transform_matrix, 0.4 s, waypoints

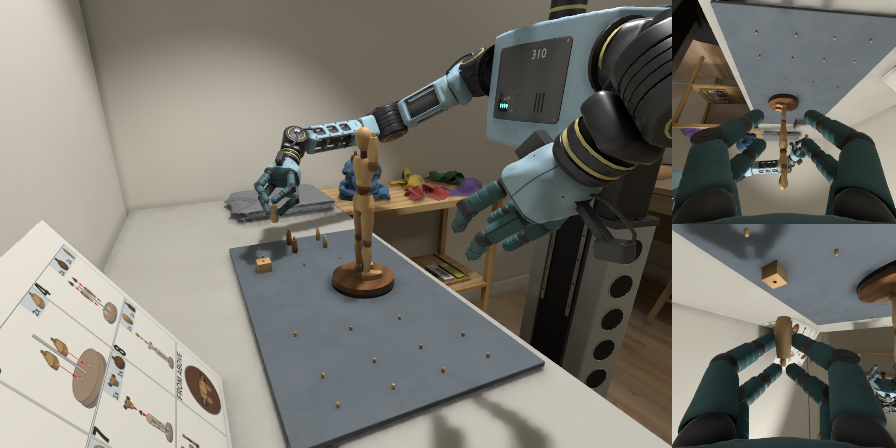R 624 -118 932, 32 80 -50, -93 37 0, 13, tips 18 -15 131, 19 14 131, -19 10 129, -19 -10 130. L 382 320 1005, 17 -65 -74, 97 24 0, 41, tips 18 28 131, 19 -29 131, -19 -28 131, -19 28 131. Base. Camera 634 685 1165, -18 -93 -34, -98 19 -2
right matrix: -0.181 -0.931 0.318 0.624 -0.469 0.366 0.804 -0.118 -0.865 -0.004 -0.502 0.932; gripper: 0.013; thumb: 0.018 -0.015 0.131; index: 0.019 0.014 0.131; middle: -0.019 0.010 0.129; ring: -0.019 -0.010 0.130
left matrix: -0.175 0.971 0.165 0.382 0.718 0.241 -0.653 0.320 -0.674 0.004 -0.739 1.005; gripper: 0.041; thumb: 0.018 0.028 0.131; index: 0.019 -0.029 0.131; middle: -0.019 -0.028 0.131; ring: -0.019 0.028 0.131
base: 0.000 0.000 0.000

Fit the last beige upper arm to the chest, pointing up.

right matrix: -0.018 -0.999 0.033 0.539 -0.500 0.037 0.865 -0.061 -0.866 -0.001 -0.500 1.070; gripper: 0.000; thumb: 0.018 -0.011 0.130; index: 0.019 0.008 0.129
left matrix: -0.175 0.971 0.165 0.382 0.719 0.241 -0.652 0.320 -0.673 0.004 -0.740 1.005; thumb: 0.018 0.029 0.131
